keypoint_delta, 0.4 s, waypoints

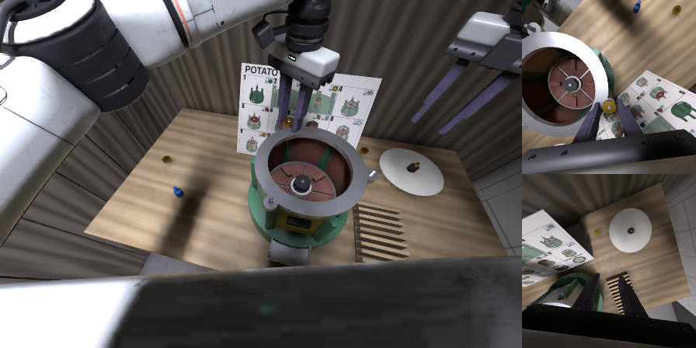R 370 249 306, 0 100 0, 72 0 -69, 44. L 72 291 357, -1 100 0, -66 0 75, 38. Base. Head -3 56. Camera 526, 0 83 56, 100 0 0

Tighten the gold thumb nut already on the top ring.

L498500500490500488511500512 E500500
